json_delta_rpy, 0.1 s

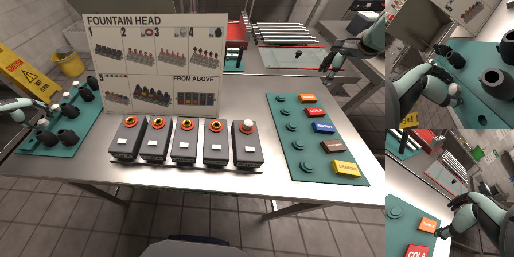R 678 -370 116, 0 0 -100, 96 -26 0, 59, tips 13 3 105, 18 75 105, 4 75 105. L 492 546 36, 0 0 -100, -98 21 0, 43, tips 13 -12 105, 18 -67 106, 3 -67 105. Base. Head 5 37. Camera 226 9 405, 59 7 -81, 9 -100 -2

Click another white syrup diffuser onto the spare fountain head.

{"right": {"grip": 0.74}}
